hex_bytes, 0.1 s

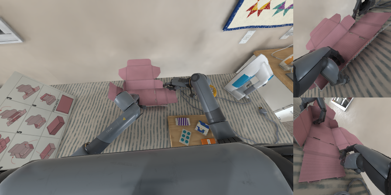R 176 635 451, -21 97 13, -84 -25 48, 0, tips 35 77 95, 29 108 122, 6 40 65, -13 38 59. L -72 626 307, -1 99 -14, -12 -14 -98, 45, tips 17 -15 123, 26 -76 124, 6 -77 124, -15 -79 121. Base. Head -5 59. Camera 1553, 0 86 51, 100 0 0

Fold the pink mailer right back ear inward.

89F8007ED8007EC82AFFF8008008008008008008008008008008008008008008008008008007A380080080080D7EF80C8007F38078008008007FF800803800800
